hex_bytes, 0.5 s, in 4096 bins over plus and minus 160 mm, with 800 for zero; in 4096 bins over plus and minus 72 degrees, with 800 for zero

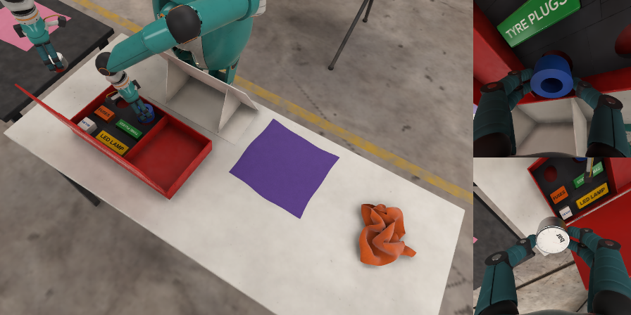R -515 732 711, 0 100 0, 46 0 -89, 43, tips 0 -31 145, 12 30 146, -12 29 146. L -293 970 703, 28 96 -4, -44 17 88, 56, tips 0 38 146, 12 -35 146, -12 -35 146. Base. Camera 1041, 5 88 47, 100 -6 0

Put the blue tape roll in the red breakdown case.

800800800800800800C5B80080080080080080080080080081886A8A480780C7FCACD800800800800800800800800800800800800
